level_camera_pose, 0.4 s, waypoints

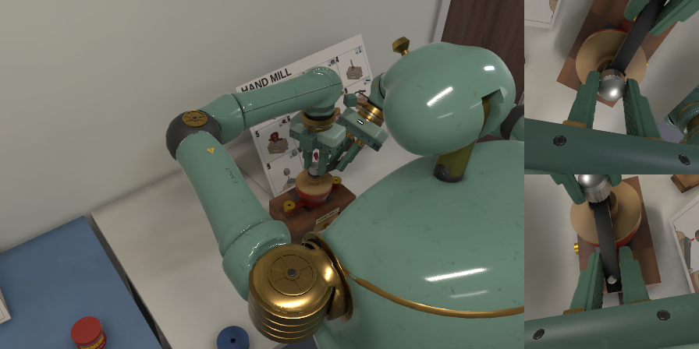R 158 784 862, -58 70 -43, -60 0 80, 17. L 100 752 819, 0 100 0, 80 0 -61, 26. Base. Camera 1731, -2 69 73, 100 2 0
R539696466442570457440500580017 L525688455500600500580500439026 B500500500

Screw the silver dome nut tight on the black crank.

L525689455500600500500500400000
